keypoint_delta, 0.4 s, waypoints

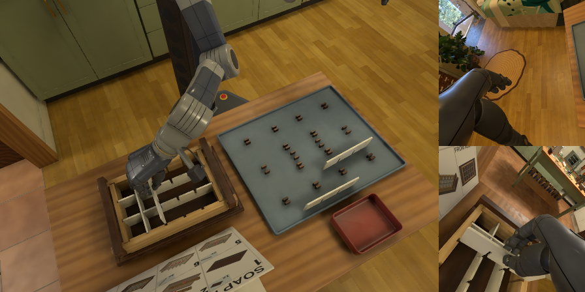R -195 626 261, -10 99 -1, -91 -10 -41, 0, tips 15 41 124, 23 54 126, 6 54 125, -10 43 56, -22 42 51. L 393 493 788, 0 100 0, -83 0 55, 96, tips 15 12 123, 21 -106 124, 4 -106 125, -13 -107 122, -28 -104 102. Base. Camera 759, -4 86 51, 100 5 0

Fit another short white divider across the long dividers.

R501508497499499501499499501t503520492i498490496m499490495r500499500l500500500 L500500500500500500500500500 B500500500
